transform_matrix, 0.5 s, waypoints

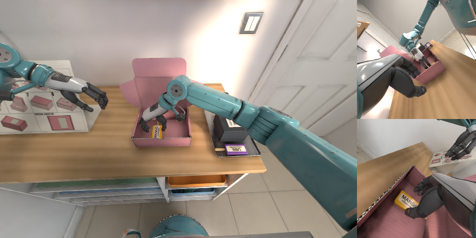R 484 83 44, 0 0 -100, 2 100 0, 52, tips 15 13 125, 21 80 125, 4 80 125. L 502 282 162, 2 -25 -97, -7 96 -26, 36, tips 15 -21 124, 21 -72 125, 4 -73 125. Base. Camera 167 -4 453, 67 -3 -74, -4 -100 0
right matrix: -1.000 0.020 0.001 0.484 0.020 1.000 0.001 0.083 -0.001 0.001 -1.000 0.044; gripper: 0.052; thumb: 0.015 0.013 0.125; index: 0.021 0.080 0.125; middle: 0.004 0.080 0.125
left matrix: -0.997 -0.069 0.018 0.502 -0.072 0.964 -0.255 0.282 0.000 -0.255 -0.967 0.162; gripper: 0.036; thumb: 0.015 -0.021 0.124; index: 0.021 -0.072 0.125; middle: 0.004 -0.073 0.125
base: 0.000 0.000 0.000

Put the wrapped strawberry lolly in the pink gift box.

right matrix: -0.989 0.151 -0.003 0.482 0.151 0.989 0.003 0.025 0.004 0.002 -1.000 0.126; middle: 0.004 0.079 0.125
left matrix: -0.997 -0.069 0.018 0.502 -0.072 0.964 -0.255 0.281 0.000 -0.255 -0.967 0.162; gripper: 0.037; thumb: 0.016 -0.021 0.124; middle: 0.004 -0.073 0.126
base: 0.000 -0.001 0.000
